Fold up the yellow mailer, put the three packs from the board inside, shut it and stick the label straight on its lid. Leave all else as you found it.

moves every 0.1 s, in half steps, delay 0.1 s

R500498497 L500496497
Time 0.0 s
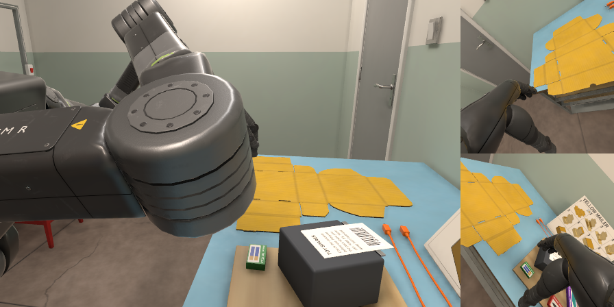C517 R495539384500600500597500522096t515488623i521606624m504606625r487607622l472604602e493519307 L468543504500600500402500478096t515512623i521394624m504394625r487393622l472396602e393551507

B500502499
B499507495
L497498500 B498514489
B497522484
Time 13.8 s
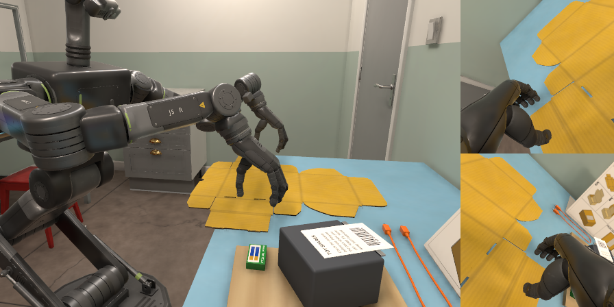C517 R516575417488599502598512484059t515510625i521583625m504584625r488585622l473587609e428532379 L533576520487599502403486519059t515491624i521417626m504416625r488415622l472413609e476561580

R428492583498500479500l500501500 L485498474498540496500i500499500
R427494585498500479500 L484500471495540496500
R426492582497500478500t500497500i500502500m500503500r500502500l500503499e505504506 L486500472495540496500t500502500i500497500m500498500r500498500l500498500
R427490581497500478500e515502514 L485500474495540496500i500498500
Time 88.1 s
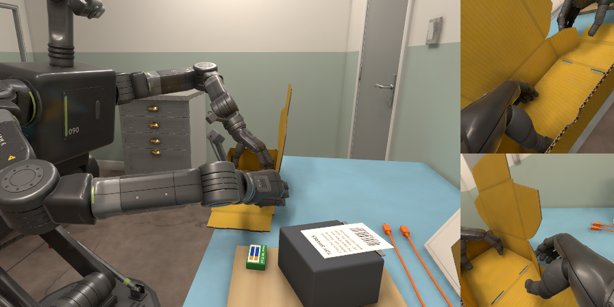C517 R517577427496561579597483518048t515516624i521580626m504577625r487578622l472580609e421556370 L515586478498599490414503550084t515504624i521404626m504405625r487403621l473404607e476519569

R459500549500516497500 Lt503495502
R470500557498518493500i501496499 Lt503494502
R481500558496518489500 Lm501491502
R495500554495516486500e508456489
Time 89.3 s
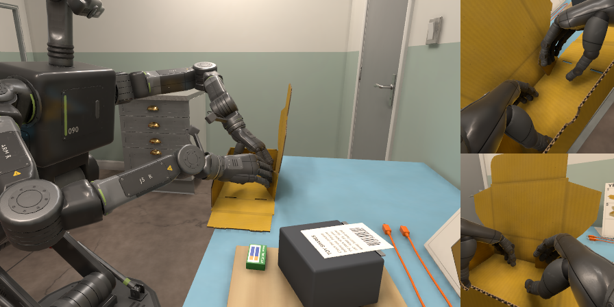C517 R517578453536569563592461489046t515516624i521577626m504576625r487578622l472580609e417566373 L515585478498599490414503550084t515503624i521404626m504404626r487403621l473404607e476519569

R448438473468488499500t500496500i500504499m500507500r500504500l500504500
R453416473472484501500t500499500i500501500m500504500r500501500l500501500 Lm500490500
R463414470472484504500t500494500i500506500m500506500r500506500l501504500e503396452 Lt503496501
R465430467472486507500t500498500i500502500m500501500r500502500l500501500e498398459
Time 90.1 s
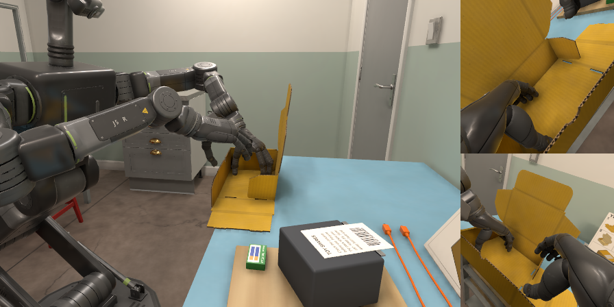C517 R498561439521591536594472518062t515509624i522585625m504586625r487585622l473587610e414540359 L515586478497599490414503550084t515502624i521404626m504404625r487403621l473404607e476519569

R469518455479494522500
hold
R501504496
hold
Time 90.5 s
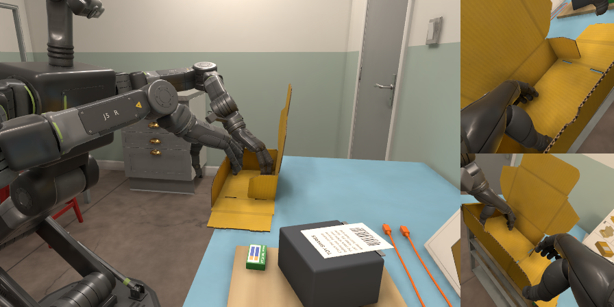C517 R492564431509596526596485523070t515505624i522589625m504589625r487590622l473591608e411535356 L515586478497599490414503550084t515502624i521404626m504404625r487403621l473404607e476519569

R503500500
Lt505497501
hold
R506502499
R506504499
hold
R504502498 Lm500489501
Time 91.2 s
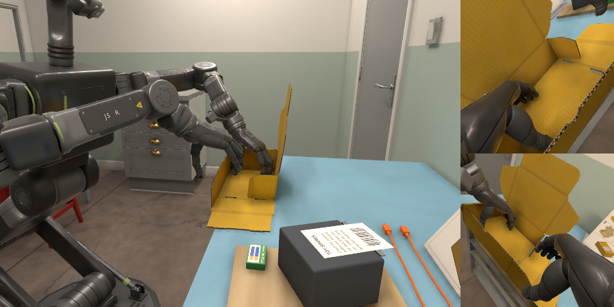C517 R493564431509596526596485523070t515505624i522589625m504589625r487590622l473591608e411535356 L515585478497599490414502550084t515502625i521404626m504404625r487403621l473404607e476519569

hold
hold
R504520501503500490500
R505540504504500481500
R502554504506500475500
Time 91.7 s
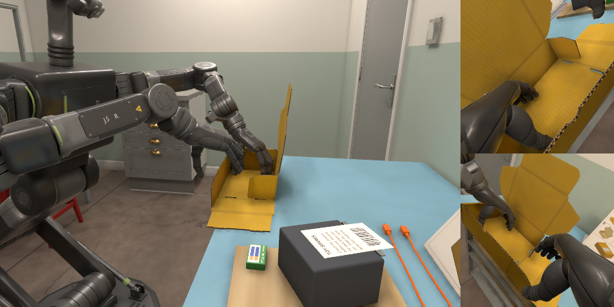C517 R493565431511596526596483523070t515505624i522589625m504589625r487590622l473591608e411536356 L515585478497599490414503551084t515502625i521404626m504404625r487403621l473404607e476519569

R506548502505500474500
R524532501506500475500
R546514502506500475500 Lt505498501
R557504507507500478500e515528516
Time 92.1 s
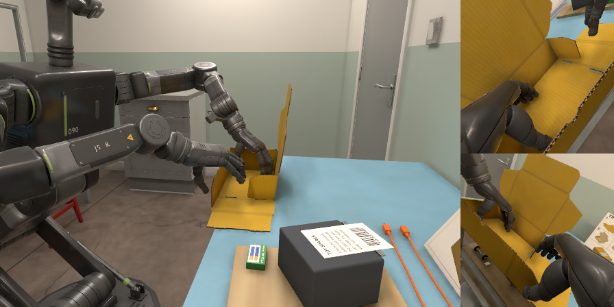C517 R497574432529591530590463522070t515505624i522589625m504589625r487590622l473591608e406546355 L515585478497599490414503550083t515502625i521404626m504404625r487403621l473404607e476519569

R558502516506500479500e523524522
R556500529504500485500 Lt505498500m501488500
R552498541503500490500 Lt503500500m501493500
R543500549t501502500 Lt501496500i500503500m500499500
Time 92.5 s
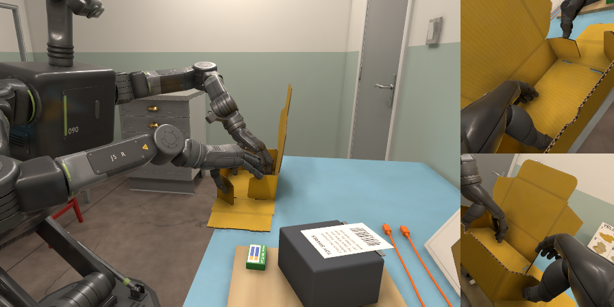C517 R508573436540586533585452521071t514503624i522589625m504589625r487590622l473591608e410550359 L515585478497600490414503550084t515502625i521404626m504404625r487403621l473404607e476519569

R533502552t502502500 Lt501492501i500505500m500502500
R517500555501502498500t502503500 Lt501493501i500503501m500501501
R503498557 Lt501493501i500499500
R485498556 Lt501494501
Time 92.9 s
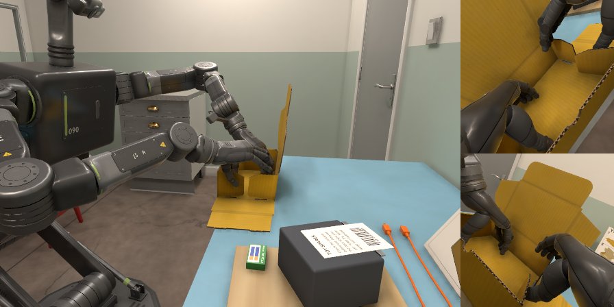C517 R513573447542585533584450521070t514504624i522589625m504589625r487590622l473591608e418554367 L515586477497599491414502550083t514504624i521408626m503405624r487403621l473404607e476519569

R477500550500500500500 Lt501495501i500498500m501499502
R494494525 Lt501496501
R517484498t502500500e512480501 Li500499500
R523466482 Lt501497500
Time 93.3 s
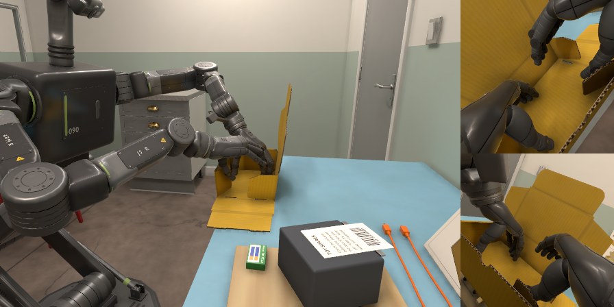C517 R511572454542584533584450521069t515506624i522589625m504589625r487590622l473591608e421558372 L515586478497599490414502550084t514504624i521405626m504405624r487403621l473404607e476519569

R516450482
R505436486
R501434488t501499500 Lt501497501i500499500
R499456494t499499500
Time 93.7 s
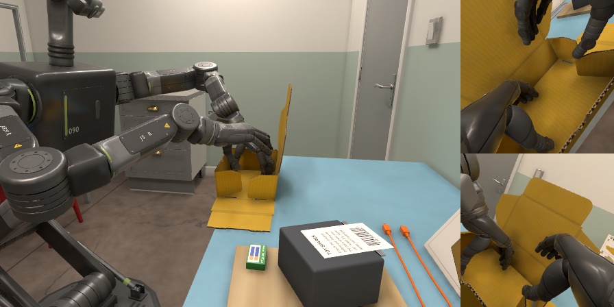C517 R514562451542584533584450521069t516506624i522589625m504589625r487590622l473591608e423551370 L515586478497599490414502550085t514505624i521405626m504405624r487403621l473404607e476519569

hold
R501498498
hold
hold
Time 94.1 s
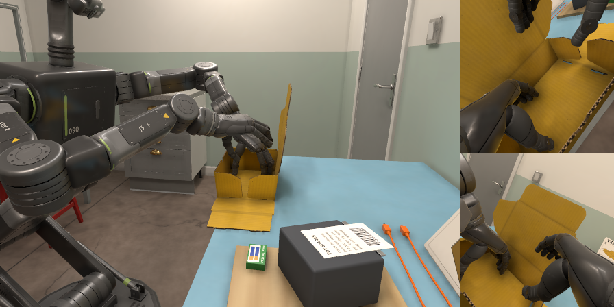C517 R513558451542584533584450521070t515505624i522589625m504589625r487590622l473591608e424547370 L515586478497599490414502550085t514504624i521404626m504406624r487403621l473404607e476519569

hold
hold
R498500499
hold
hold
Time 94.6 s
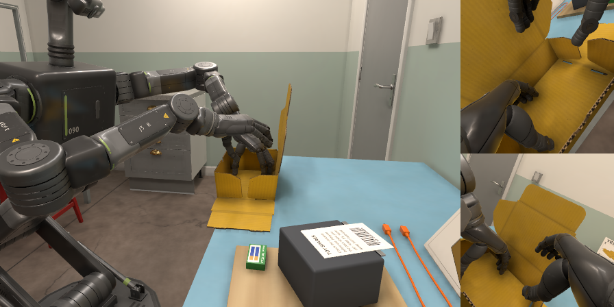C517 R513558451542584533584450521070t515505624i522589625m504589625r487590622l473591608e424547370 L515586477497599490414502550085t514505624i521404626m504406624r487403621l473404607e476519569

R501500498
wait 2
R491494466514500505500t500496500i499504500m500504500r500504500l500503499
R480490433528500513500t500497500i499502500m500502500r500502500l500502499e447490448
R476488412535500516500t500493500i500506500m500507500r500507500l500506498e432484437
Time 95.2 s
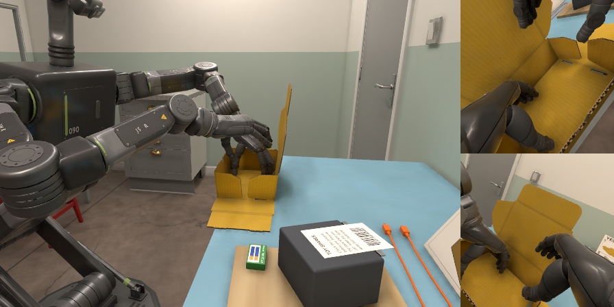C517 R512558447540583538585451518074t515503624i521592625m504591625r487592622l473593608e422547368 L515586478497599490414502550085t515505624i521404626m504406624r487403621l473404607e476519569

R476488412536500515500t500498500i500502500m500502500r500502500l500502499
R476492415537502510500t500494500i500506500m500506500r500506500l500505498
R474500421535504506500t500495500i500505500m500505500r500505500
R473514432532508497500
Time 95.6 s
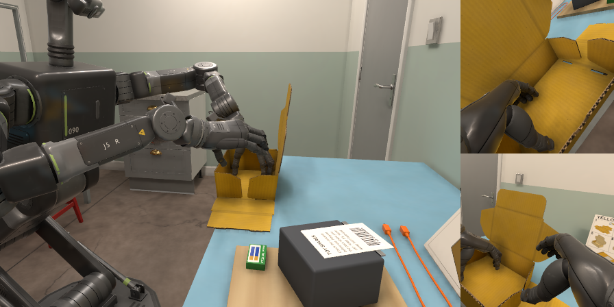C517 R507555431534575557589455505086t515497624i521598625m504597625r487598622l473596606e408545357 L515586477497599490414502550085t514505624i521404626m504406624r487403621l473404607e476519569

R471528439533514489500
R468536446532518487500t500497500i500503500m500503500r500503500l499504498
R468534449532518487500
R469534447532518487500
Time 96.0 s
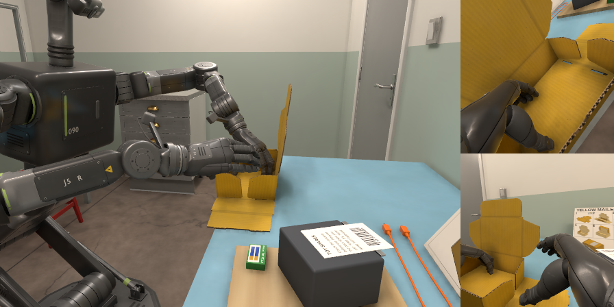C517 R501560419545558568586450486095t515492624i521602625m504601625r487602622l472601604e393553352 L515586477497599490414502550085t514505624i521404626m504406624r487403621l473404607e476519569

R469534445532516487500t500498500i500501500m500503500r500502500l500502499
R469534445532516487500t500497499i500502499m500503500r500503500l500502499
R469536447531518485500
R473540455528516486500
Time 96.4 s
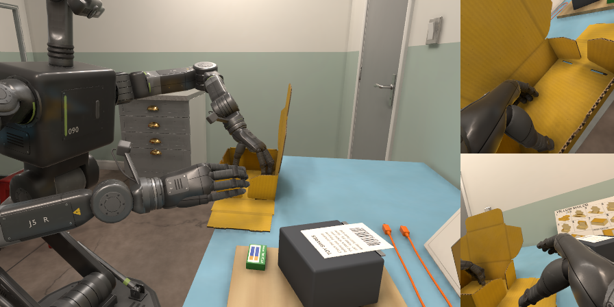C517 R495564409556540573579448468096t515490624i521602625m504604625r487605622l472603603e378566354 L515586477497599490414502550085t514504624i521404626m504405624r487403621l473404607e476519569

R477544463522514487500
R488554479512512487500
R498564493504508488500
R502570501501506488500
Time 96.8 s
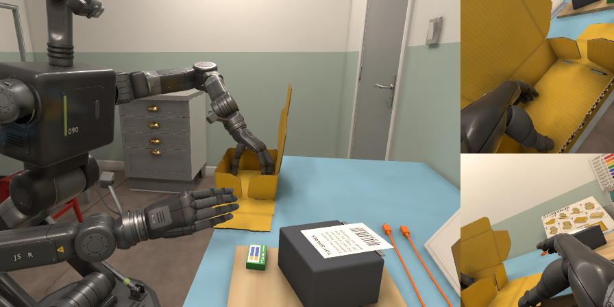C517 R491574401567522571569446452096t515488623i521601626m504605625r487606622l472604602e368578360 L515586477497599490414502550085t514504624i521404626m504405624r487403621l473404607e476519569

R502566501500506487500
R514546501
R534518498
R548500496
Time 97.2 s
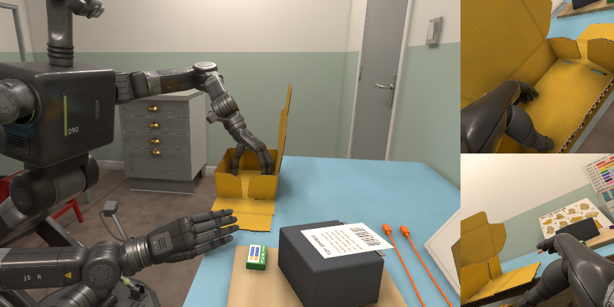C517 R492585401571517569563441450096t515488623i521601626m504605625r487606622l472604602e368583365 L515586477497599490414502550085t514504624i521404626m504405624r487403621l473404607e476519569

R545500496
R530500497
hold
hold
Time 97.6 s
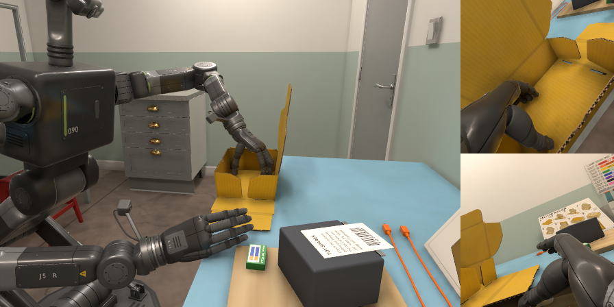C517 R498584400571518568563440450096t515488623i521601626m504605625r487606622l472604602e375583366 L515586478497599490414502550084t514503624i521404626m504405624r487403621l473404607e476519569

Rt500501500
hold
R512496501505496504500
R522478504507494510500
R530458507508490516500
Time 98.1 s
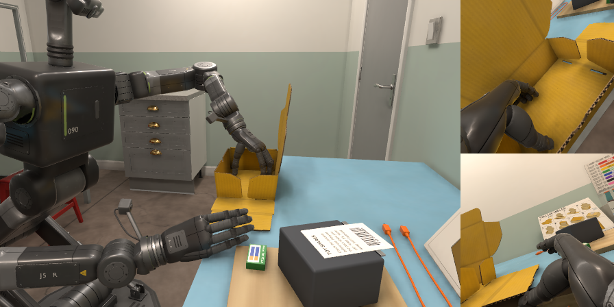C517 R499584400571519567564441450096t515489623i521601626m504605625r487606622l472604602e375583366 L515586478497599490414502550084t514503624i521404626m504405624r487403621l473404607e476519569

R528444509507490518500
R527440508503492520500
R523448512499496522500t501502501
R521452518490498523500t501505502i500502500m500498500r500497500l500498501
